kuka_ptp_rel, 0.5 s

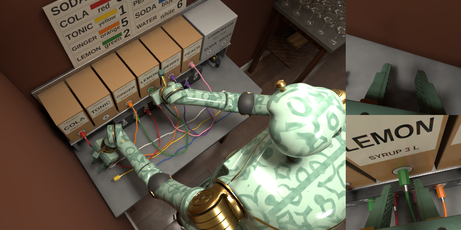R joints 44 -9 -51 75 26 -99 82, 558 53 198, 64 1 -77, 0 -100 0, 30. L joints 31 7 -1 57 1 -107 127, 483 432 44, -5 64 -77, 100 8 0, 36. Torso joints 479. Base. Camera 54 369 1212, 33 -27 -90, -61 -79 2

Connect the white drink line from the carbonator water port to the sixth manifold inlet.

R: PTP_REL {A1 -14.21, A2 3.44, A3 5.44, A4 23.98, A5 -1.21, A6 -22.19, A7 9.54}
L: PTP_REL {A1 0.11, A2 0.01, A3 -0.05, A4 -0.23, A5 -0.02, A6 0.10, A7 0.02}
